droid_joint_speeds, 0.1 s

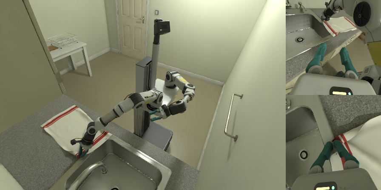R joints 93 56 -28 64 52 33 139, -127 -803 940, -8 -61 -79, -99 14 -1, 2. L joints -32 84 103 59 143 -59 -56, 156 -418 1113, -72 -60 -35, -65 76 4, 36. Torso joints 622. Camera 415 -995 1837, -38 66 -65, 85 52 3

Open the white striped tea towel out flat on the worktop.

[0.06, 0.18, 0.04, -0.27, 0.06, -0.13, 0.00, 0.58, -0.01, 0.00, 0.00, -0.01, 0.00, 0.00, 0.00, 0.50, 0.000]
